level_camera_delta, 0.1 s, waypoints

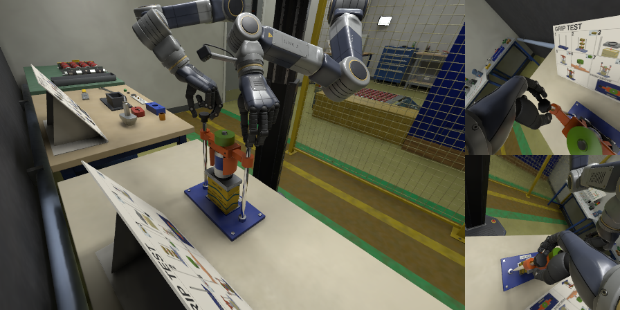R -74 226 606, 1 100 0, 100 -1 1, 35, tips 15 21 125, 24 72 126, 6 71 126, -10 40 66, -21 39 60. L 50 225 462, -1 100 0, -33 0 94, 35, tips 15 -22 125, 24 -72 125, 6 -71 125, -10 -40 66, -21 -39 60. Base. Camera 517, 2 51 86, 100 -5 0

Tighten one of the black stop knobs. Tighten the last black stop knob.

R500499500500485501482t500510500i500491500m500490500r500501499l500500500 L501500501500486500483t500491500i500509500m500509500r500500499l500500500 B500500500
